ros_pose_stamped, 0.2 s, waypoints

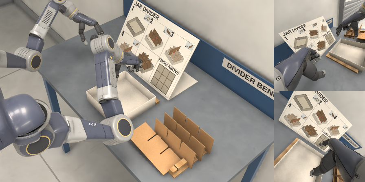R 582 -26 154, 0 -1 -100, 100 -5 0, 96, tips 15 -9 123, 24 100 126, 6 105 125, -10 40 66, -21 39 60. L 601 234 162, -17 -42 -89, -82 57 -11, 41, tips 15 -19 124, 21 -75 125, 4 -75 125, -12 -76 122, -27 -78 109. Base. Camera -67 -786 1074, 47 51 -72, 74 -68 0
right_pose: {position: {x: 0.5820, y: -0.0262, z: 0.1544}, orientation: {x: 0.726, y: 0.688, z: -0.002, w: 0.003}}
right_gripper: {position: 0.0960}
right_thumb: {thumb_x: 0.0150, thumb_y: -0.0088, thumb_z: 0.1235}
right_index: {index_x: 0.0235, index_y: 0.1001, index_z: 0.1261}
right_middle: {middle_x: 0.0064, middle_y: 0.1046, middle_z: 0.1251}
right_ring: {ring_x: -0.0102, ring_y: 0.0398, ring_z: 0.0661}
right_little: {little_x: -0.0213, little_y: 0.0389, little_z: 0.0600}
left_pose: {position: {x: 0.6012, y: 0.2343, z: 0.1621}, orientation: {x: 0.441, y: -0.867, z: 0.151, w: 0.174}}
left_gripper: {position: 0.0411}
left_thumb: {thumb_x: 0.0153, thumb_y: -0.0188, thumb_z: 0.1239}
left_index: {index_x: 0.0210, index_y: -0.0748, index_z: 0.1255}
left_middle: {middle_x: 0.0041, middle_y: -0.0750, middle_z: 0.1251}
left_ring: {ring_x: -0.0124, ring_y: -0.0757, ring_z: 0.1217}
left_little: {little_x: -0.0274, little_y: -0.0781, little_z: 0.1091}
base: {forward: 0.0000, left: 0.0000, turn_left: 0.000}

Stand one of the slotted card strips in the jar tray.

right_pose: {position: {x: 0.5766, y: -0.0592, z: 0.1538}, orientation: {x: 0.726, y: 0.688, z: -0.002, w: 0.002}}
right_gripper: {position: 0.0719}
right_thumb: {thumb_x: 0.0150, thumb_y: 0.0072, thumb_z: 0.1240}
right_index: {index_x: 0.0237, index_y: 0.0929, index_z: 0.1255}
right_middle: {middle_x: 0.0064, middle_y: 0.0921, middle_z: 0.1252}
right_ring: {ring_x: -0.0097, ring_y: 0.0397, ring_z: 0.0670}
right_little: {little_x: -0.0209, little_y: 0.0390, little_z: 0.0599}
left_pose: {position: {x: 0.6011, y: 0.2338, z: 0.1622}, orientation: {x: 0.441, y: -0.868, z: 0.151, w: 0.174}}
left_thumb: {thumb_x: 0.0147, thumb_y: -0.0186, thumb_z: 0.1236}
left_index: {index_x: 0.0209, index_y: -0.0755, index_z: 0.1251}
left_middle: {middle_x: 0.0041, middle_y: -0.0747, middle_z: 0.1248}
left_ring: {ring_x: -0.0125, ring_y: -0.0755, ring_z: 0.1216}
left_little: {little_x: -0.0273, little_y: -0.0780, little_z: 0.1091}
base: {forward: 0.0001, left: 0.0000, turn_left: 0.000}
